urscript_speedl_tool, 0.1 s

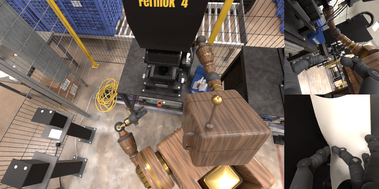R 288 1064 926, -39 86 32, 86 47 -22, 0, tips 0 -9 146, 23 77 145, 0 7 149, -23 77 145. L -73 967 316, 87 -10 49, 15 -89 -44, 33, tips 0 26 129, 23 -102 129, 0 -25 131, -23 -102 129. Camera 1161, -10 90 42, 99 11 0

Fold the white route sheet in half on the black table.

speedl(in_tool([0.001, 0.019, 0.016, 0.00, 0.00, 0.00]), a=5) # right
rq_move(255) # right
set_thumb([0.000, 0.000, 0.000]) # right
set_index([0.000, 0.000, 0.000]) # right
set_middle([0.000, 0.000, 0.000]) # right
set_ring([0.000, 0.000, 0.000]) # right
speedl(in_tool([0.000, 0.000, 0.000, 0.00, 0.00, 0.00]), a=5) # left
rq_move(188) # left
set_thumb([0.000, 0.000, 0.000]) # left
set_index([0.000, 0.000, 0.000]) # left
set_middle([0.000, 0.000, 0.000]) # left
set_ring([0.000, 0.000, 0.000]) # left
